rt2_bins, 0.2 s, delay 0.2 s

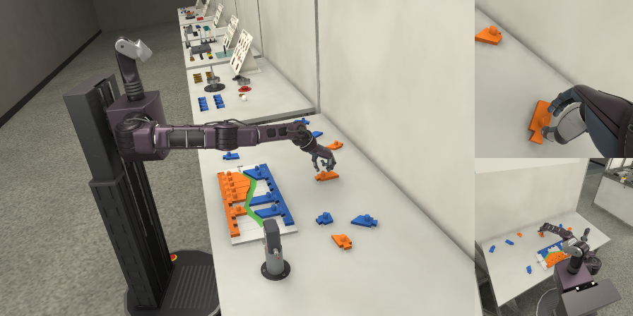R 695 25 35, 0 0 -100, 99 10 0, 25, tips 13 20 104, 20 57 106, 5 58 105, -8 34 55, -18 32 50. Base. Camera 604 -1201 773, -16 87 -47, 99 11 -13

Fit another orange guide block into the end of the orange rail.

0 128 128 125 128 128 128 222 128 129 128 128 125 128 128 125 128 128 128 128 128 128 128 128 128 128
